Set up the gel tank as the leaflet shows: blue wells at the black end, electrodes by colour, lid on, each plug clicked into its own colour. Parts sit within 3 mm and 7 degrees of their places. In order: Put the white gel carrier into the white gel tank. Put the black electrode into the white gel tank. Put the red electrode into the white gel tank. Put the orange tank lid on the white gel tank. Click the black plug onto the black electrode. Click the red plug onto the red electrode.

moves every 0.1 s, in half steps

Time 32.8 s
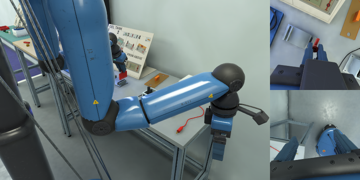C531 R560615358512599501458506410094e477575347 L480626516521590537587500451015e415575435

L560454437
L567460431
L570464428
L572470428498502500500
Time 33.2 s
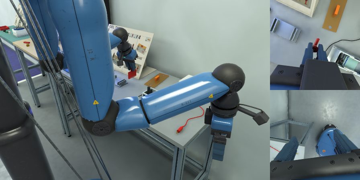C531 R560615358512599501458506410094e477575347 L495618500521590537587500451015e415575436

L572476426
L572480426
L574486425
L575492423
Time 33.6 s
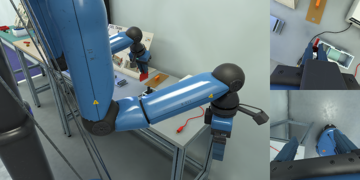C531 R560615358512599501458506410094e477575347 L511614484521591537587500451015e422575439

L573498423
L572504426
L574510425
L573516423
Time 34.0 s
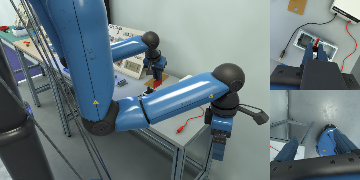C531 R560615358512599501458506410094e477575347 L527615467521591537587500451015e435574439

L570522426
L563528432
L555532440
L534532464
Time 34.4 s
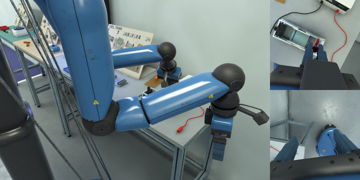C531 R561616358511599502458506410094e477575347 L540622453521591537587501450015e448570436

L513530486
L501520498
hold
hold
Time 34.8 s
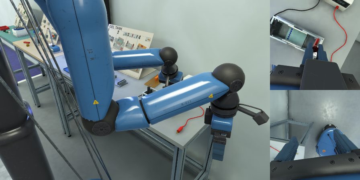C531 R560615358512599502458506410094e477575347 L541625452521591537587500450015e449569435

hold
L502500500505500495500
L502502500510498489500
L500504498510498489500
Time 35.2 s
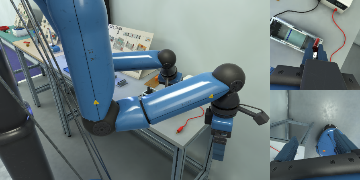C531 R561616358511599502458506410094e477575347 L541626452525588541587498451015e448570435

L498506499507500494500
L498504500
L498504499
L497502497
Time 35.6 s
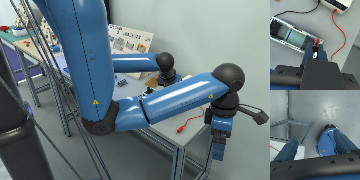C531 R560615358512599502458506410094e477575347 L541627451527587542587497451015e446570434

L495502495
L495502495
L498504499
L500508500495500503500
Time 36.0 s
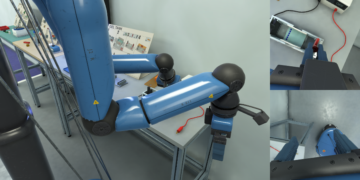C531 R561615358511599502458506410094e477575347 L541628451527587542587497451015e445571434

L503510503491500506500
L503512503492500508500
L503516505492500508500
L503522503495500505500
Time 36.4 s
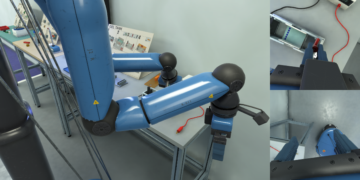C531 R561615358511599502458506410094e477575347 L542631452522590537587499451015e449569435

L500528502499500502500
L500526502
L500522502
L500516500
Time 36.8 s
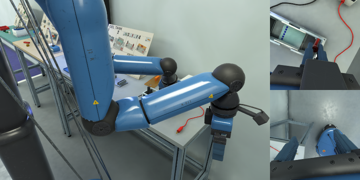C531 R560615358512599502458506410094e477575347 L542637452521591537587499451015e451569435

L500510500
hold
hold
L499500502500500500521
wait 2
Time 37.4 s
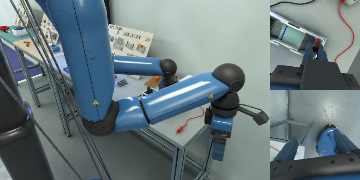C531 R561616358511599502458506410094e477575347 L542637452521591537587499451017e451569435

hold
L500500500
hold
L500496498
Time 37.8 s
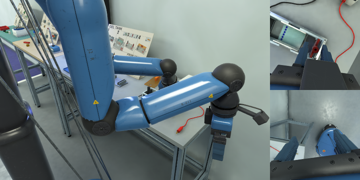C531 R560615358512599502458506410094e477575347 L542638452521591537587500451036e451569435

L499480496
L498464499500500500506
L493452520500502500500
L488446549500504500500
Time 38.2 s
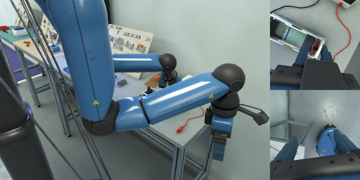C531 R561616358511599502458506410094e477575347 L541630454521591536587499450038e449570436

L483462577500504500500
L480482598500506500500
L481496604500508500500
L481506604500506500500
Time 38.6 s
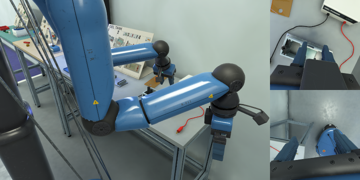C531 R560615358512599502458506410094e477575347 L537625473523591535584499446042e444571441

L481512604502506501500
L479516604502506501500
L481518602502506500500
L481522602502506500500
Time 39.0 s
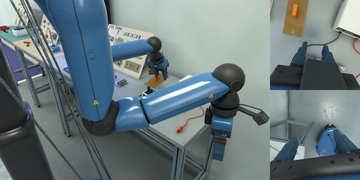C531 R561615358511599502458506410094e477575347 L533629497524591534582500442042e444571448

L479522602500508500500
L481520602500508500500
L483522595502506500500
L488522584502504500500
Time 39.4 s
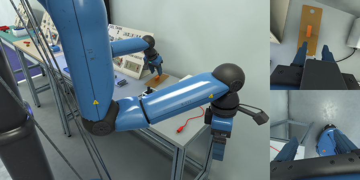C531 R560615358512599502458506410094e477575347 L529634519526591533578500438042e447568457

L495524555
L503524526
L504516507
hold
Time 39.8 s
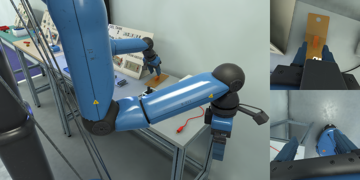C531 R561615358511599502458506410094e476575347 L529639527526591533578500437042e451565462

hold
hold
L498500500
hold
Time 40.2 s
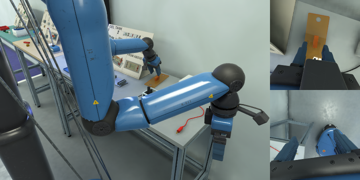C531 R560615358512599502458506410094e477575347 L528639527526591533578500437042e451565462

L499500502
hold
hold
hold
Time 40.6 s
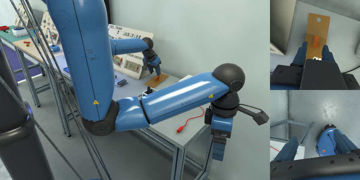C531 R561615358511599502458506410094e477575347 L528639528526591533578500437042e451565462

L504512501
L509526504500498500500
L510532508500496500500
L511534510
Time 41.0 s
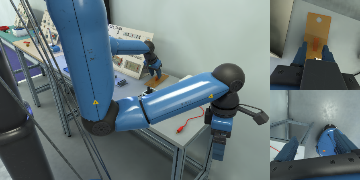C531 R560615358512599502458506410094e477575347 L530645529526591534579500438042e454562465

L511530510500498500500
L506522509
L503510503
L500502500
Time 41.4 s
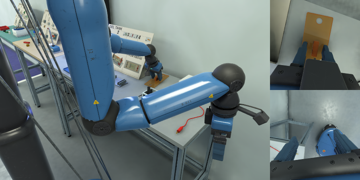C531 R561615358511599502458506410094e477575347 L532649530526591534579500439042e460558469

hold
L500498500500500498494
L500500500
hold
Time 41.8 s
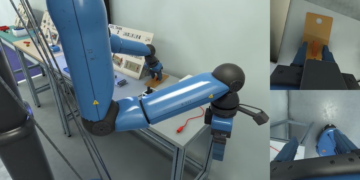C531 R560615358511599502458506410094e477575347 L532649530526590533579500439038e459558469

hold
L500500500500500500494
hold
L500500500500500500494
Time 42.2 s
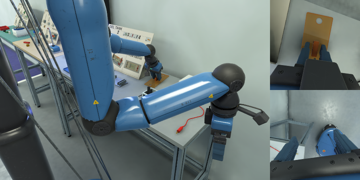C531 R561615358511599502458506410094e477575347 L532649530526590533579500439024e460558469

hold
L500498500500500500494
hold
L498500500500500500494
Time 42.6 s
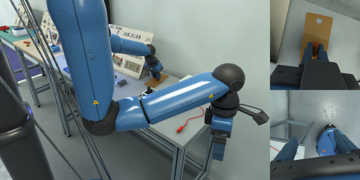C531 R561615358511599502458506410094e477575347 L532649530526590533579500439014e460558469

hold
L500500500500500500495
hold
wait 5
L501500498
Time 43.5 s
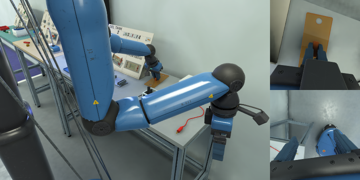C531 R560615358512599502458506410094e477575347 L532649530526590534579500439013e460558469

hold
L500500500
hold
L500496500
L500482500
